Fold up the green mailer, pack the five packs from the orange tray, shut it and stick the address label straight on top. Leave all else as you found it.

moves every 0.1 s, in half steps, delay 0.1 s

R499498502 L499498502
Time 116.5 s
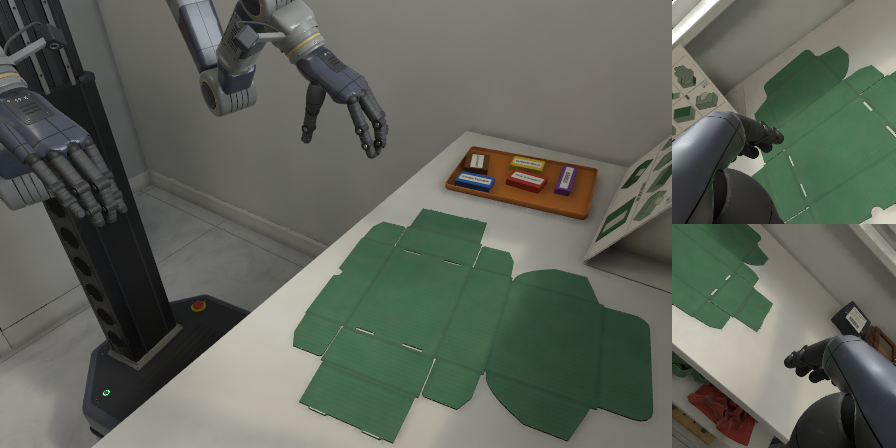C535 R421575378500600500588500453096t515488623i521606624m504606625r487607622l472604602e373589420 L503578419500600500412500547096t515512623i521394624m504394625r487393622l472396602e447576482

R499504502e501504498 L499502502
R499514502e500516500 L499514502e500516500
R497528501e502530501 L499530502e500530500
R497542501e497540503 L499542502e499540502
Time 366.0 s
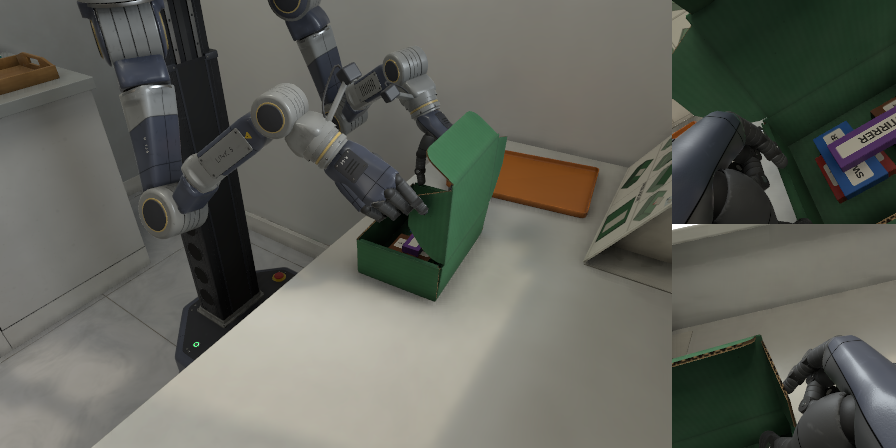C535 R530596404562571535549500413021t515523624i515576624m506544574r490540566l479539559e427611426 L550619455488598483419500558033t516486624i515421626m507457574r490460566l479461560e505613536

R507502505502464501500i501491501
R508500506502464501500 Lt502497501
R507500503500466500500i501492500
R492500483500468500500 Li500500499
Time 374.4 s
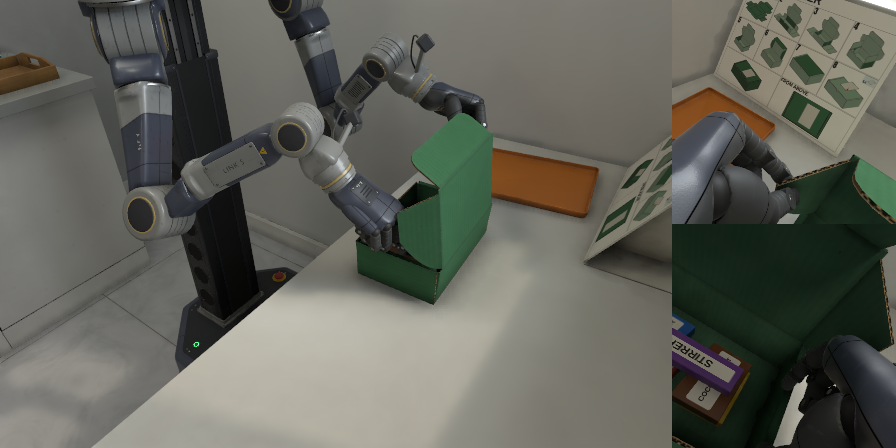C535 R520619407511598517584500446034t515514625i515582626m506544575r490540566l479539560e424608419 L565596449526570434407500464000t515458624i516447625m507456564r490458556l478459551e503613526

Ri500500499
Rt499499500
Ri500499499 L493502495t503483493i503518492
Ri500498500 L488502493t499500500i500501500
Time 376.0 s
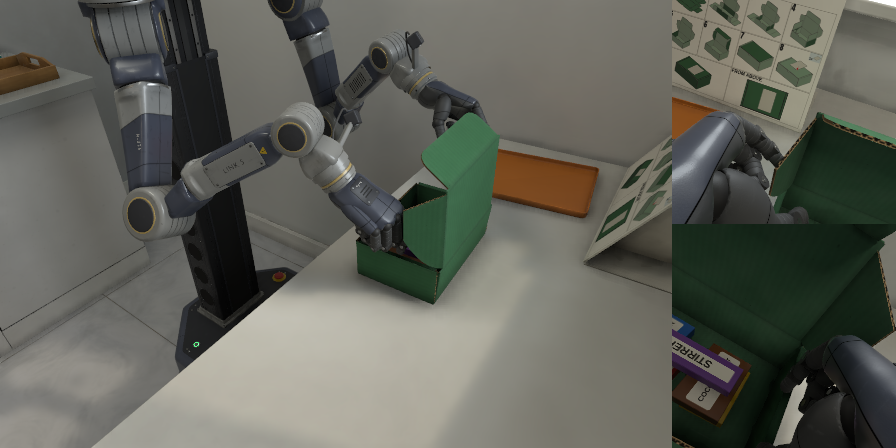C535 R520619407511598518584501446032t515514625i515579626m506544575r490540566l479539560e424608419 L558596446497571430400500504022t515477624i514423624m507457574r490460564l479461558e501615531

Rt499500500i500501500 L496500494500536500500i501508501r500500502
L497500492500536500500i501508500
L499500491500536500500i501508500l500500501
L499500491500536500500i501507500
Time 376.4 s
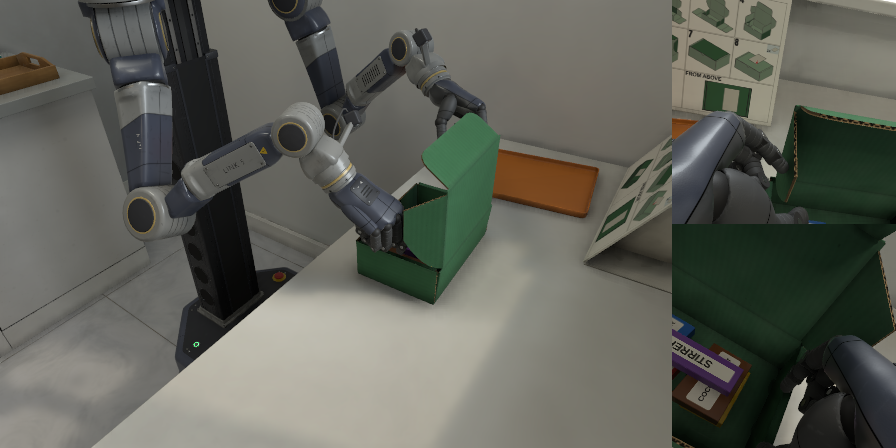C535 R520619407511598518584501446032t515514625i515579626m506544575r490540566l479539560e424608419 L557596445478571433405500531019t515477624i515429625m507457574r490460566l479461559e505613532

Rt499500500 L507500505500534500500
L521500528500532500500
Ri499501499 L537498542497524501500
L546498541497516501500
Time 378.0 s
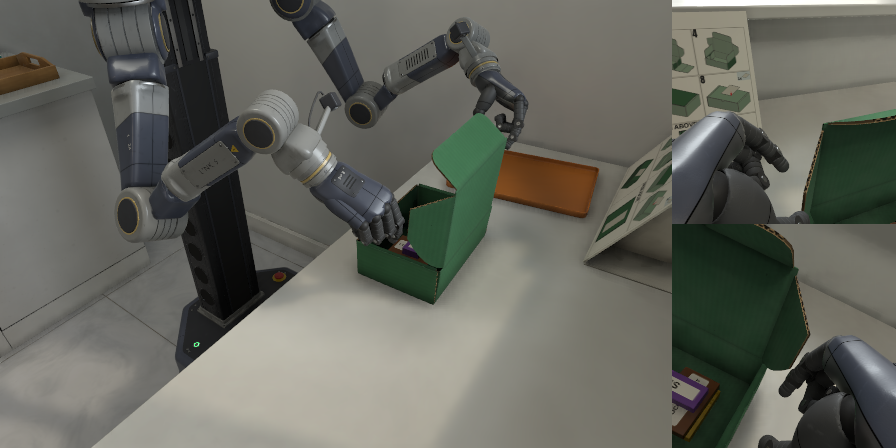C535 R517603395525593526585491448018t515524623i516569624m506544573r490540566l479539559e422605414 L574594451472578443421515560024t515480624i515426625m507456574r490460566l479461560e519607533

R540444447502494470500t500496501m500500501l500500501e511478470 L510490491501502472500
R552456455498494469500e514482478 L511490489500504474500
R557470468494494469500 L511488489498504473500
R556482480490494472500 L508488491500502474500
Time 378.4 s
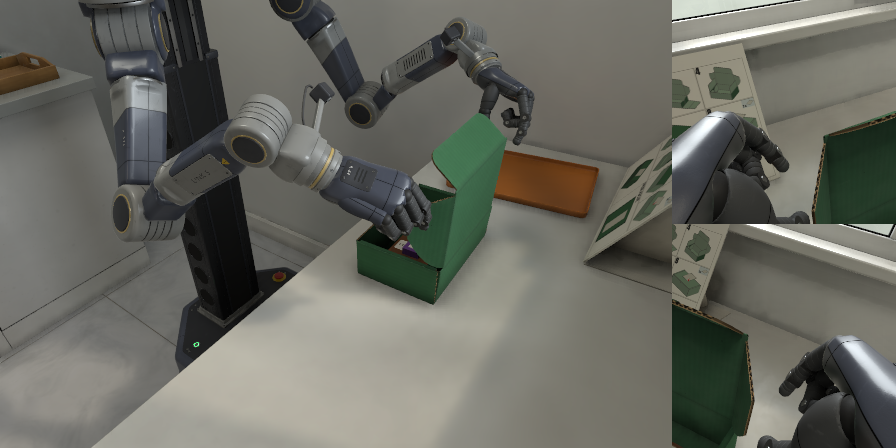C535 R528593385544586527583472452024t515519624i515574625m506543574r490540566l479539560e425601409 L578592448487582444428531562024t515480624i515426625m507456574r490460566l479461560e519607533

R536490492493496482500 L503494497500500485500
L500498500
hold
hold
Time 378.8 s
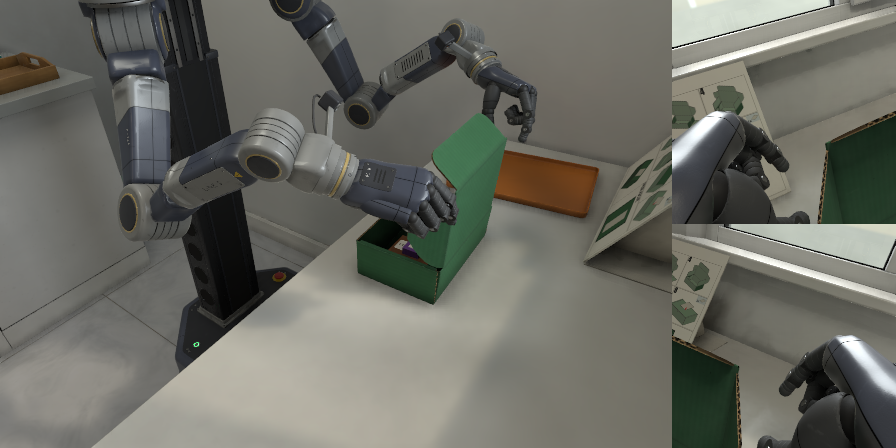C535 R533591383550583525582464455024t515519624i515574625m506543574r490540566l479539560e427601409 L578591447493583444430536562024t515480624i515426625m507456574r490460566l479461560e518607533

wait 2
R498500504
L498500504
hold
R498498504
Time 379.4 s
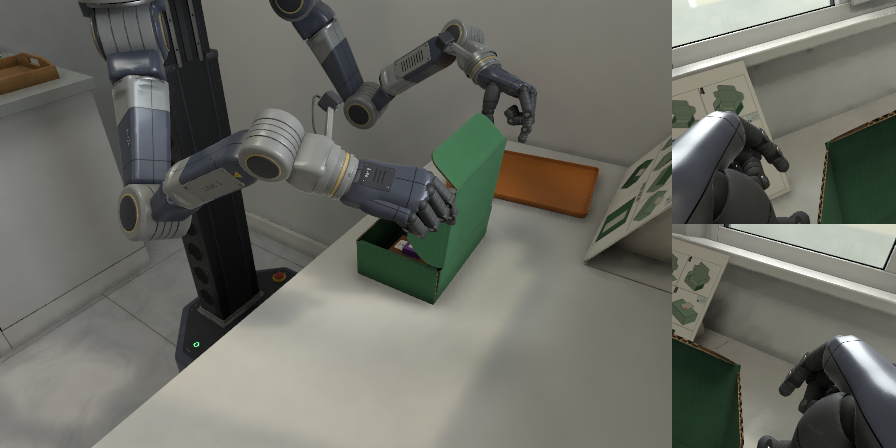C535 R533591384550583525582464455024t515519624i515574625m506544574r490540566l479539560e427601410 L578592448493583444430536562024t515480624i515426625m507456574r490460566l479461560e518607533

hold
hold
R508500512503490499500 L491498490499510502500
R517500522504480500500 L484498480498520504500
R519500526504478500500 L484500476498524506500
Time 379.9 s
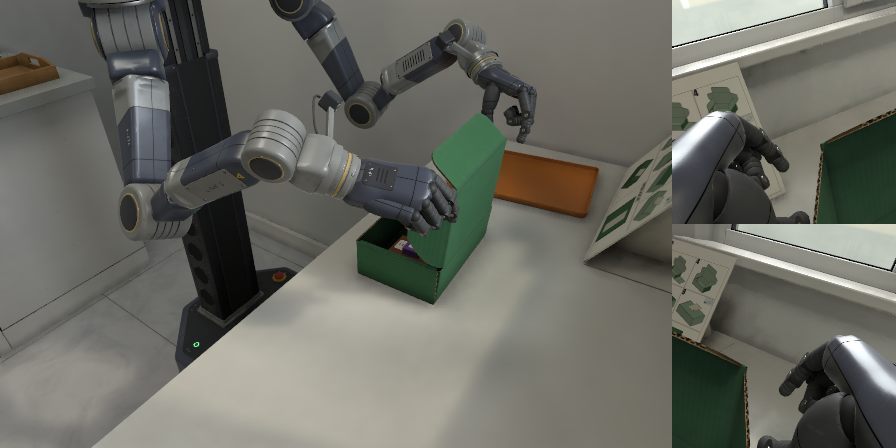C535 R535591386548582530585465460024t515519624i515574625m506544574r490540566l479539560e428600408 L577591445488582444434535566024t515480624i515426625m507456574r490460566l479461560e520606533

R519500526505480498500 L483500478498522506500
R517500527504486500500 L483498480497514503500
R514500528502492501500 L482498481497506501500
R512498527 L482500481500502500500t501500501
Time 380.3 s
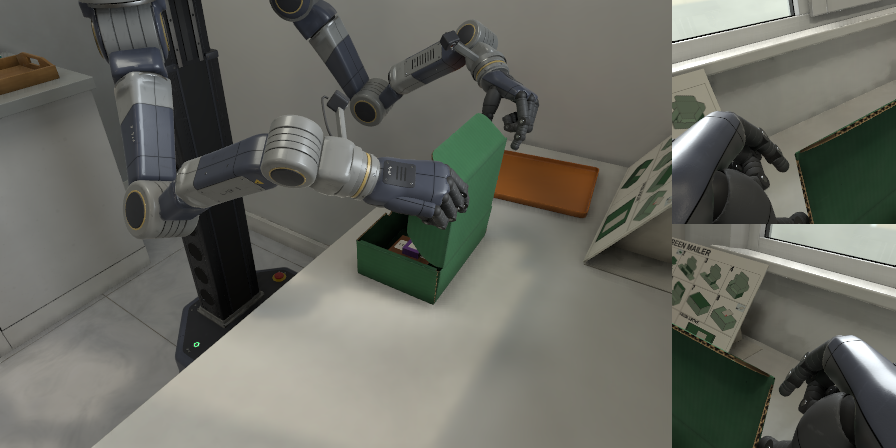C535 R539592392545581537589466469024t514519624i515574625m506544574r490540566l479539560e431598407 L573592440479581445441535573025t514481624i515426625m507456574r490460566l479461560e522604531

R511500524499500497500t501500500 L481500483499500497500t502500501
R493504525493500486500 L472504499490500487500
R472506529484500476500 L462508517483500478500
R463508530480500470500t502500500 L461508525479500472500t502500500
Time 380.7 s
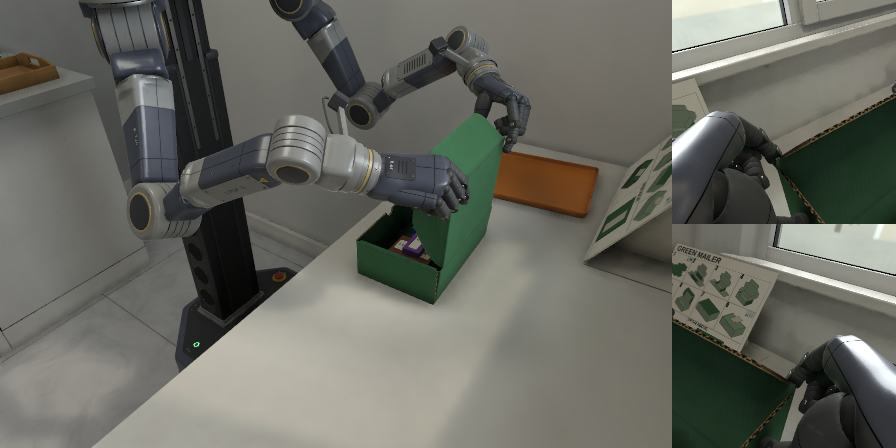C535 R538592397552579533585456472024t514519624i515574625m506543574r490540566l479539560e428604413 L568592440486579440445544571025t514481625i515426625m507456574r490460566l479461560e515609533

R464510528480500470500 L463508526478500469500
R467516527481500472500t503500500 L466514524479500472500
R467520525482500475500 L468520523482500475500t502500500
R467524525485500478500 L469524522484500480500
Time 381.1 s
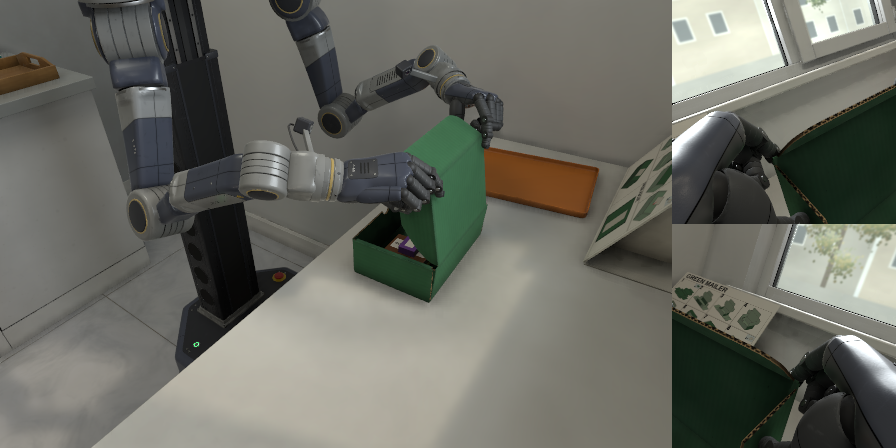C535 R531595402568570522574435480025t515519624i515576625m506544574r490540566l479539560e420613430 L561595445502570429457565563025t515481625i515425625m507456574r490460566l479461560e498616538

R468526523487500484500 L468528519487500484500
R471530522490498487500i500498500 L471530518490500487500
R474532521494498489500 L473532517493500491500
R479536519495500491500i501497499 L476536516495500491500
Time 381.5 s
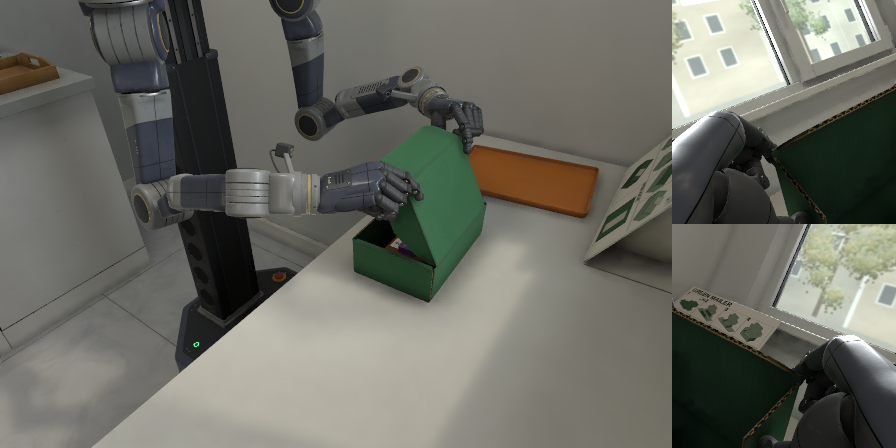C535 R525601406575564517566426485025t515519624i515576626m506544574r490540566l479539560e416617445 L556601449510564424463573557025t515481625i515425625m507456574r490460566l479461560e484618541

R482538516494500493500 L477538514495500491500
R483536514496500494500i501497500 L479536513496500494500
R482532512497500497500i500497500 L482530512497500497500t502500499
R484528513 L483526510
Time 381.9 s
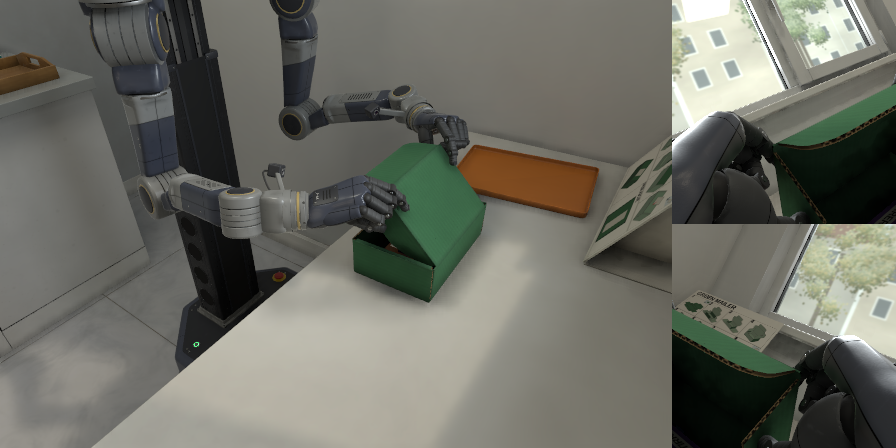C535 R522608409578561514562423488025t515519624i515575625m506544574r490540566l479539560e414618456 L551608451513561422467577555025t515481624i515425625m507456574r490460566l479461560e474618543

R484524513 L483522510
R490514509 L488512508
Ri500496500 L495504502t501496500i500504500
Lt501490499i501510498m500500497r500500498l500500498
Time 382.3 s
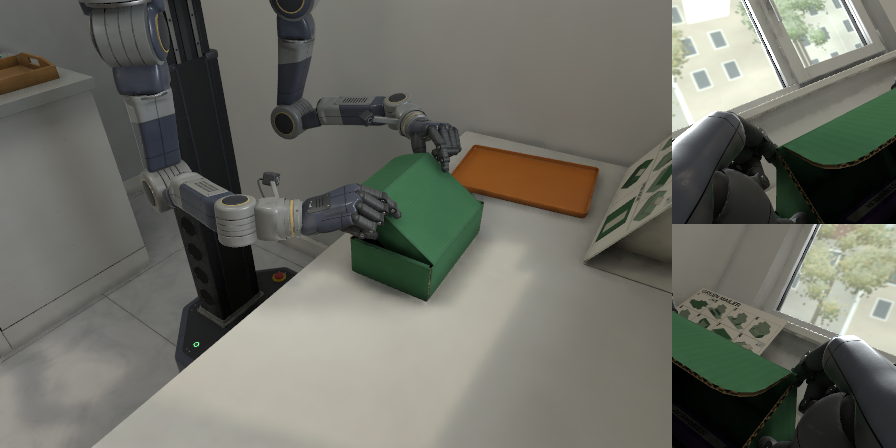C535 R519612411578561514562423488026t515519624i515575625m506544574r490540566l479539560e414618460 L549612453513561422467577555025t515481624i515425625m507456574r490460566l479461560e471618543

Lt501484498i502516497r500500497l501500497
Ri500496500 Lt501487498i501513497m500500497
Rt501502501 Lt501494499i500508499m500500497r500500497l501499497
Lt501499500i500504499m500500497r500500497
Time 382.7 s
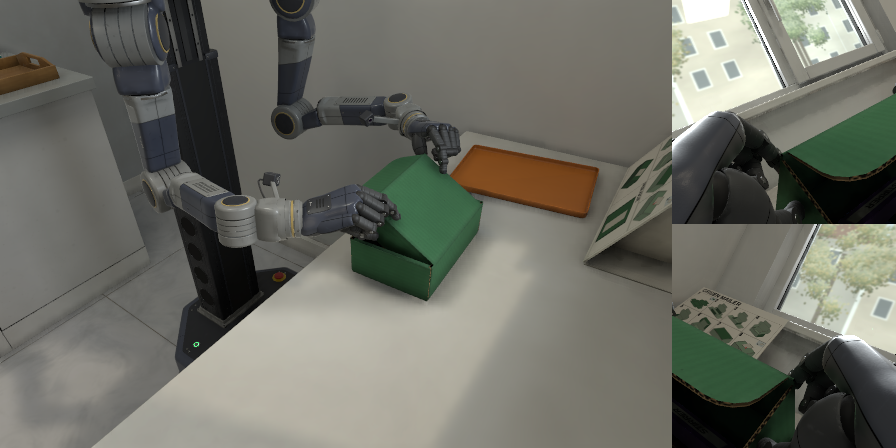C535 R520612411578561514563423488026t515517625i515573626m506544574r490540566l479539560e414618459 L549612452513561422467577555012t514471623i516432624m507456571r490460563l479461557e471618543

Rt501503500 Lt501502501i500502500m500500497l500500498
Rt501504500i500499500 Lt501503501i500501500m500500497r500499497l500500498
Rt501504499 Lr500499499
Ri500500499 Lt502503500i500500501m499500500l500499500
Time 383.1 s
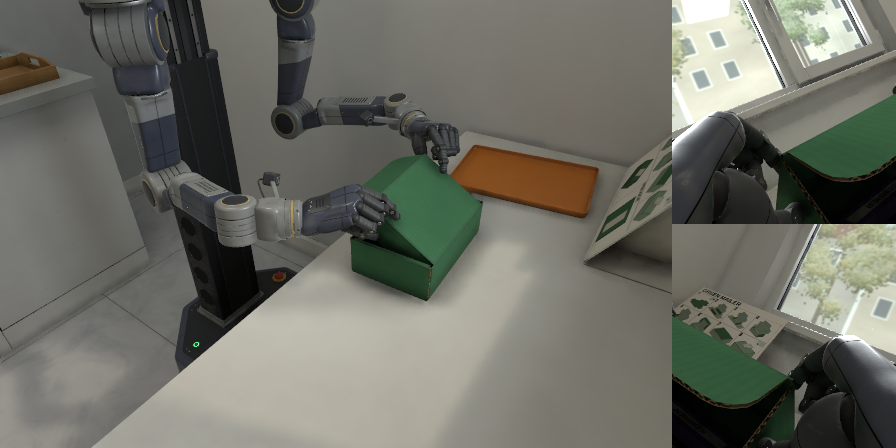C535 R520612411578561514563423488025t515518625i515573626m506544574r490540566l479539560e414618459 L549611453513561422467577555014t513473623i515431625m507456567r490459560l479460554e471618543

Rt501504499 Lt502503500m500500502r500500502l500500502
Ri500500499 Lt502503501i500499500m500500503
Lm500500503r500500503l500501502
R496498498t501498500i500504500 Lt501502501m500500503l501501502
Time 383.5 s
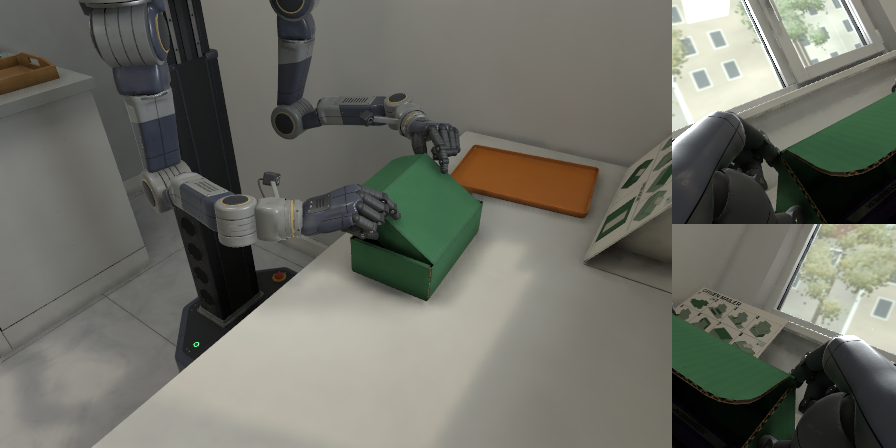C535 R520612411578561514563423488024t515520624i515574625m506544574r490540566l479539560e414618459 L549612453513561422467577555018t514476624i515429625m506456570r490459562l478460556e471618543

R487492486t501487500i501514500 Lr500500502
R476484470t501482500i501518500 Lm500500502
R470478463t501482499i500512500 Li500501500r500500501l500500501
R467476464501502503500t500492499i500504500 Lr500500501
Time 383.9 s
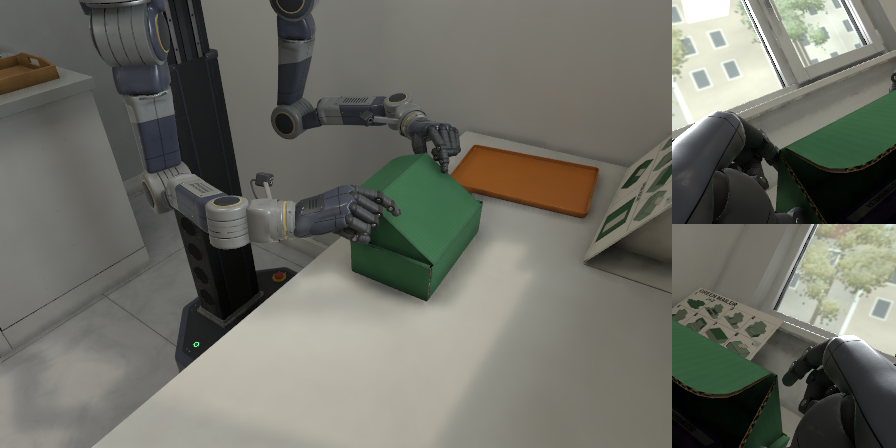C535 R516610406578561514563423488044t516507625i516589625m506544574r490540566l479539560e414618458 L549612453513561422467577555019t514476624i515428625m506457572r490459564l479461557e471618543

R464472487498510510500t499499500 Lt501501500m500500501
R460466511497520518500t499503500 Ll500500501
R459462526497524523500
R463462532496526524500t500502500
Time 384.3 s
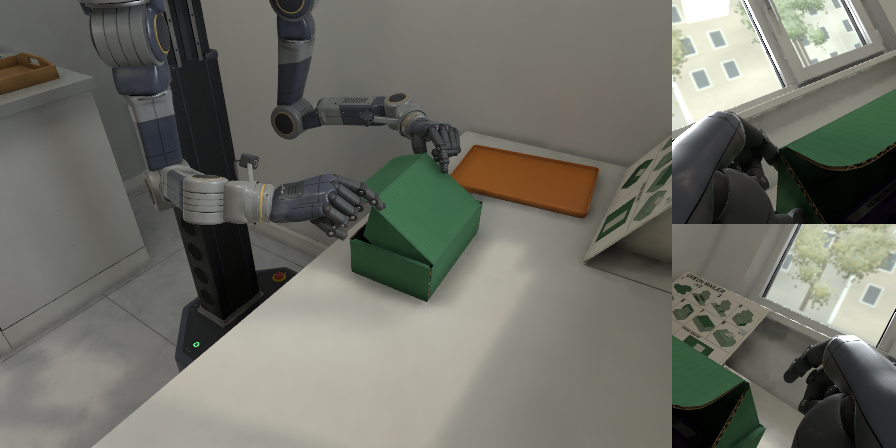C535 R507602405571570504569431481048t515504624i515590625m506544574r490540566l479539560e414618464 L549612453513561422467577555020t514477624i515428625m506457573r490459564l479461559e471618543

R469466537496524524500
R480470542496524524500e498494536
R501480555497522523500e492494529
R521488568496522520500e483496510 Lr500500501
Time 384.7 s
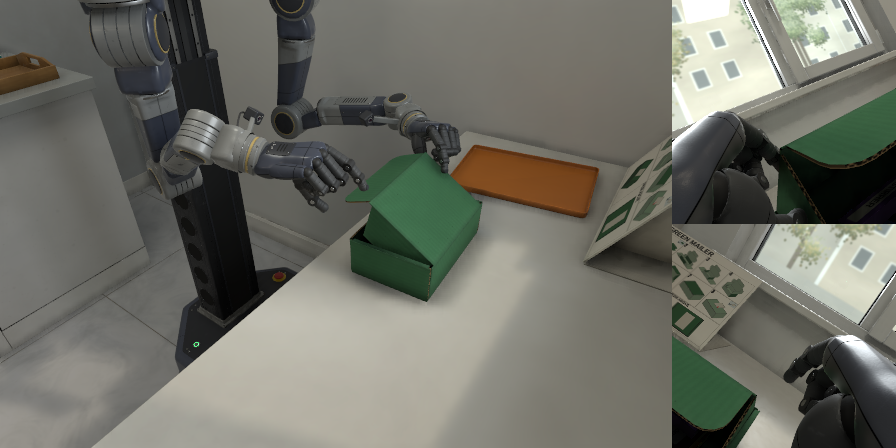C535 R503597413559580492575442470047t515505624i515590625m506544574r490540566l479539560e414617471 L549612453513561422467577555020t514477624i515428625m506457573r490459564l479461559e471618543

R540496580497518518500
R548500581497516516500
R547504572496514514500
R543504562497514512500
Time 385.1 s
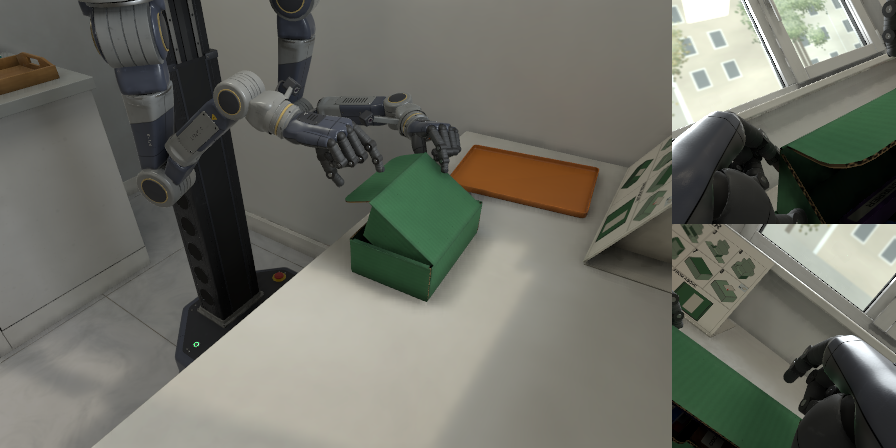C535 R512597431545588482579452461047t515505624i515590625m506544574r490540566l479539560e412618458 L549612453513561422467577555020t514477624i515427625m506457573r490459565l479461559e471618543

R542506559498512510500e577484350
R545520563499510506500e575482415
R544536565501506503500e558488466
R526528541e529494488
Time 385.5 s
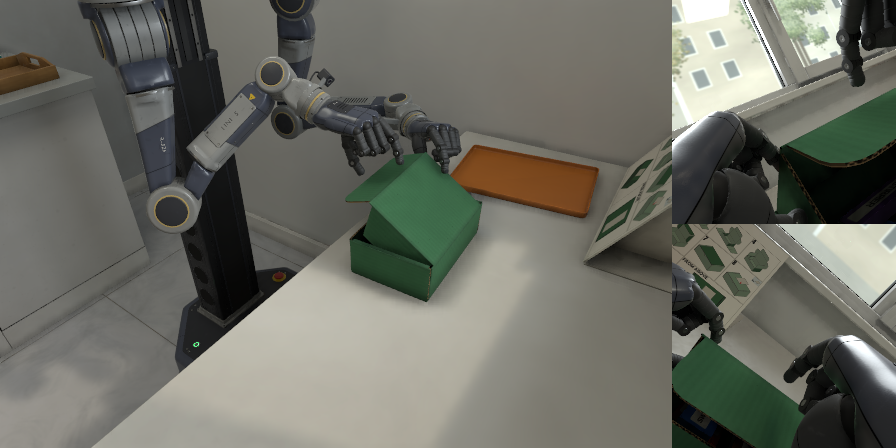C535 R522602444539590478578455456047t515505624i515590625m506544574r490540566l479539560e426615436 L549612452513561422467577555020t514477624i515427625m506457573r490459565l479461559e471618543

R506510516500500500500
R497500501
hold
hold
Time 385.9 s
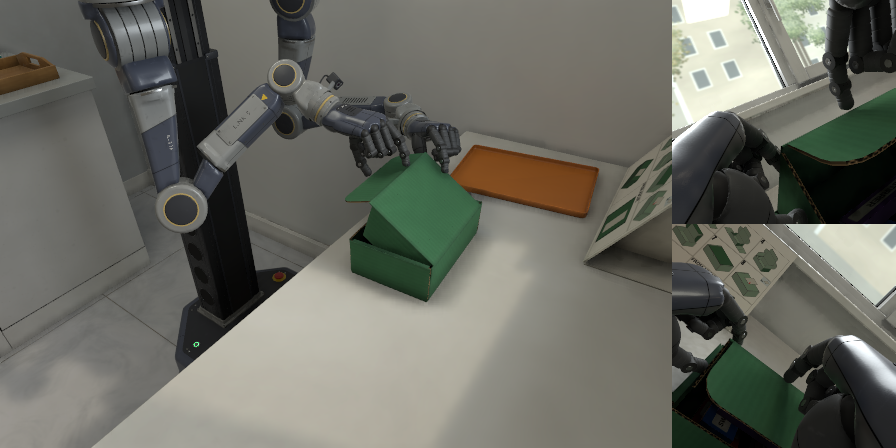C535 R523603446539590478578455456047t515505624i515590625m506544574r490540566l479539560e427615436 L549612453513561422467577555021t513477624i515427625m506457573r490459565l479461559e471618543

hold
R498498499
hold
hold
R498500499
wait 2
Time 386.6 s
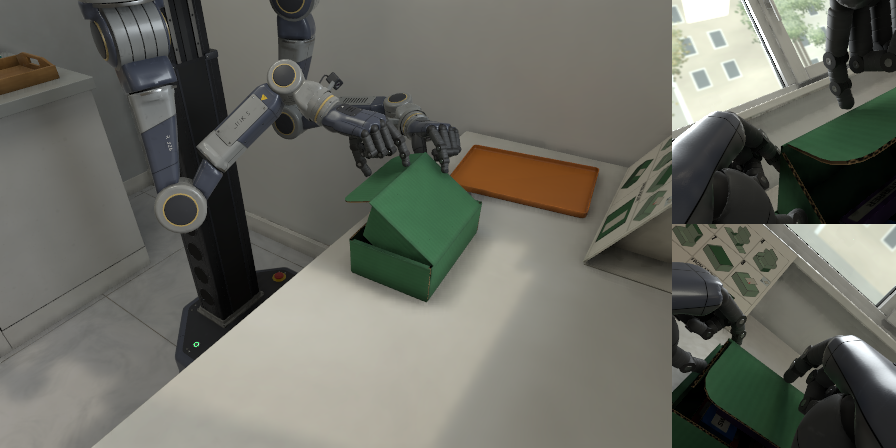C535 R523603446539590478578456456047t515505624i515590625m506544574r490540566l479539560e427615436 L549612453513561422467577555021t514478624i515427625m506457573r490459565l479461559e471618543

R504482491502498505500
R510468482505498509500
R519474482505498509500
R523490482503498508500
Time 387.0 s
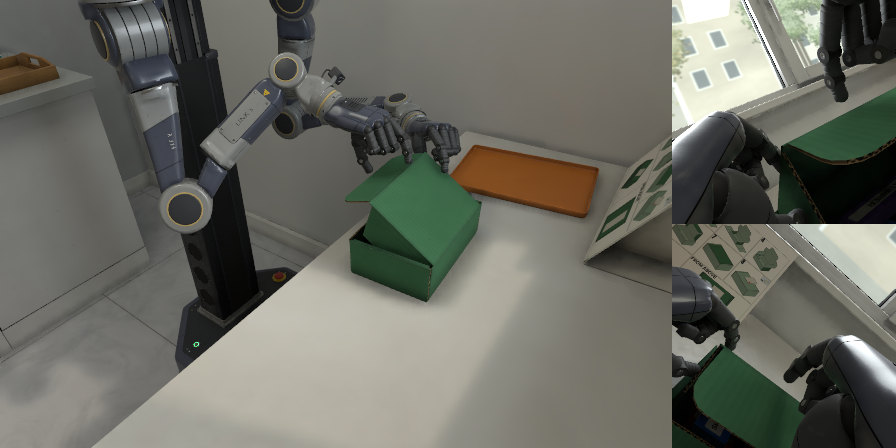C535 R525599443535592481580460456047t515505624i515590625m506544574r490540566l479539560e435611430 L549612453513561422467577555021t514478624i515427625m506457573r490459565l479461559e471618543

R519504486
R512516492502500501500
R507522494
R506520496 L499498502
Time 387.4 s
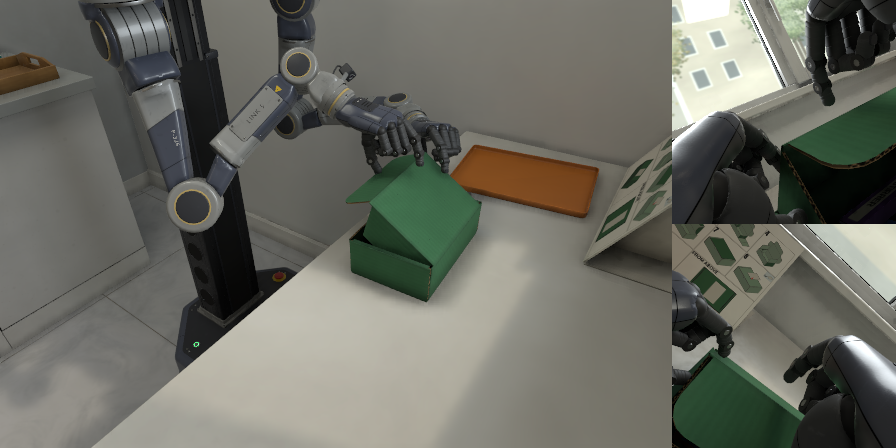C535 R529601441533593482582463455047t515504624i515590625m506544574r490540566l479539560e436611429 L549612453513561422467577555021t514478624i515427625m506457573r490459565l479461559e471618543

R503512497 L509492515
L519484528
L523482532t501503500i500498500m500500502r500500501l500500501
Rt499500501 L524484530
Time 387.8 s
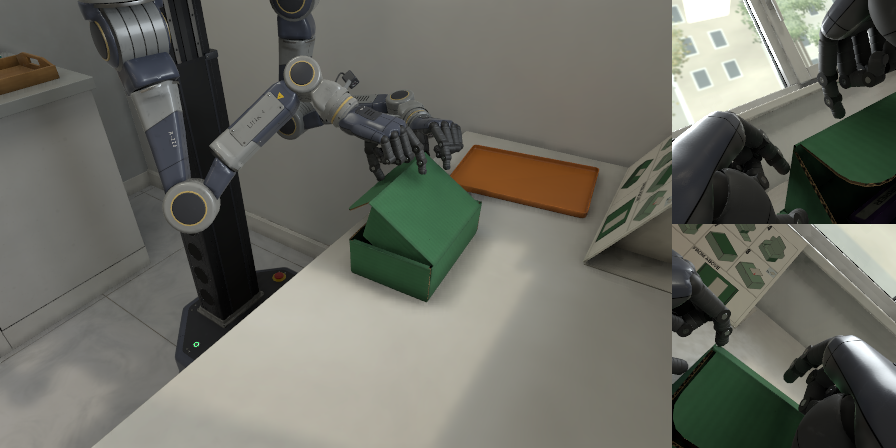C535 R530603440533593482581463455047t515504624i515590625m506544574r490540566l479539560e435611429 L552610456513561422467577555020t514478624i515429625m506457573r490459565l479461559e473618543

L514490519
hold
hold
hold
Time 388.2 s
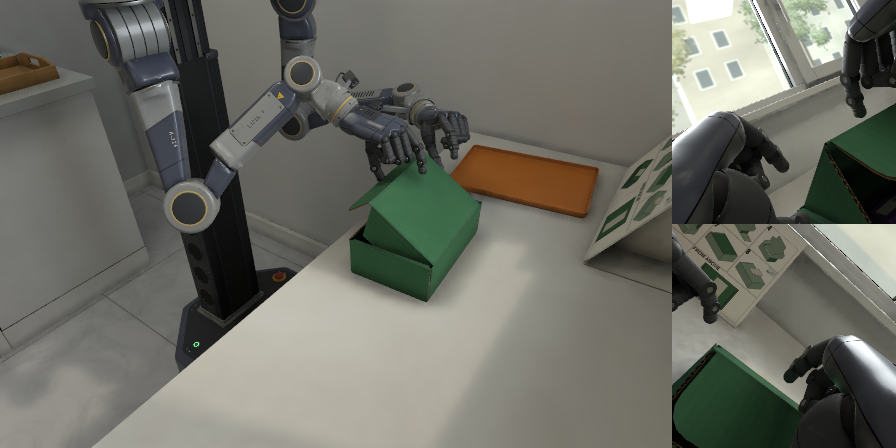C535 R530603440533593482581463455047t515504625i515590625m506544574r490540566l479539560e435611429 L555608459513561422467577555024t515481624i515426625m506457575r490459566l478461560e474618542

hold
hold
Rt500500499
L498498499
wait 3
L522494483513504505500t500491500i500508500
L549490467527506514500t500488500i500512500
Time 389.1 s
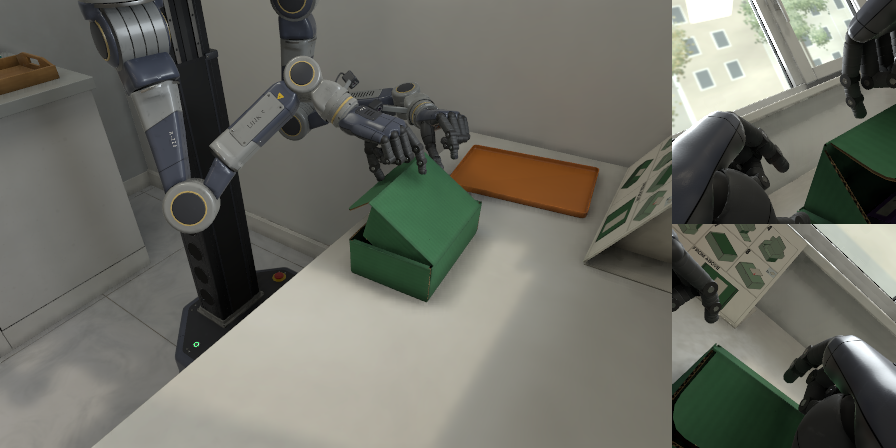C535 R529603440533593482581463455047t515504624i515590625m506544574r490540566l479539560e435611430 L555608459512562423467576556024t515481624i515426625m506457575r490459566l478461560e478618542

L560488460532504516500t500488500i500512500
R500502500 L558486462533504514500t500489500i500509500
L552488459532506511500t500497500i501506500
L546492459530510511500t500497500e616456478
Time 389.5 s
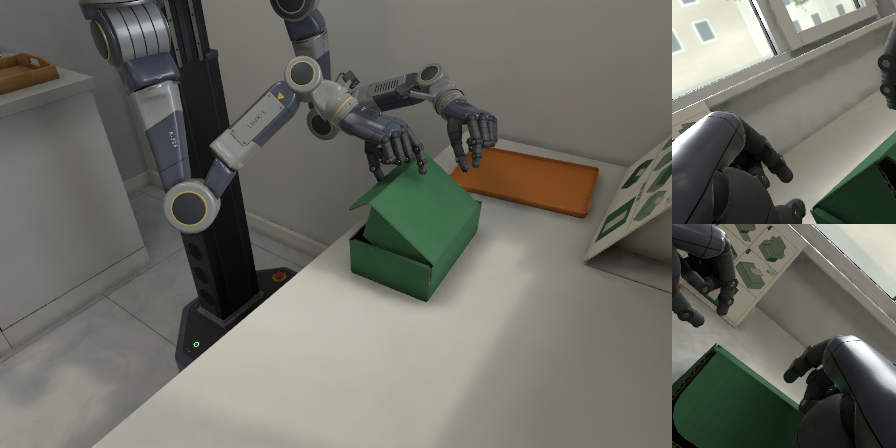C535 R530603440533593482581463455048t515504624i515590625m506544574r490540566l479539560e435611430 L568606451501580439463556574004t515467624i515439626m507457575r490459566l478461560e504614537

L533500458527518507500t500498499i501505499m500500499e602452476
L519506460523524503500t501488496i502512495m500500497r500500498l501500498
L502510460518530499500t500498499i500504499m500500499r500501500l501500500
L494512463514532497500t501492497i501508497m500500498r500500498l500500498
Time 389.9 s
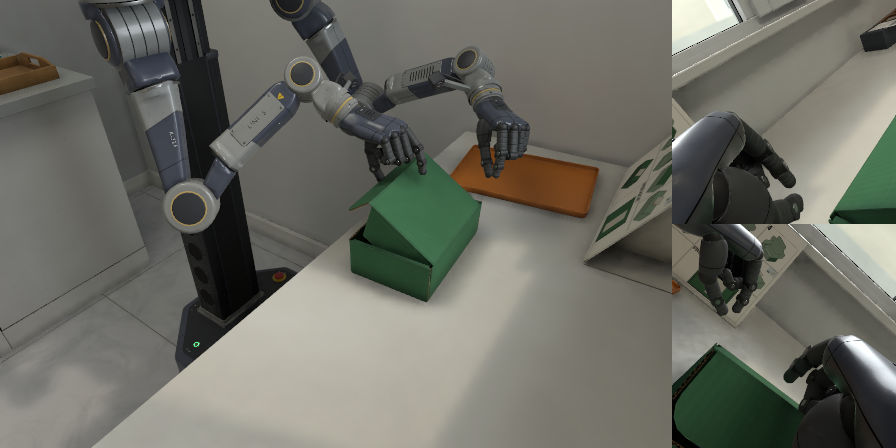C535 R530604440533593482581463455047t515504624i515590625m506544574r490540566l479539560e435611430 L574607443490589455470541586000t515463623i517446624m507457574r490459566l479461559e519606533

L492514464512532497500t501487495i502513495m500500497r500500497l500500497
L490516463512534497500t502482493i503517492l501500497
Rt500501501 L487518464512534497500t502485494i503514493m500500497r500500497l501499497
L489518465512534497500t500504501i499496501m500500504r500500503l500500503
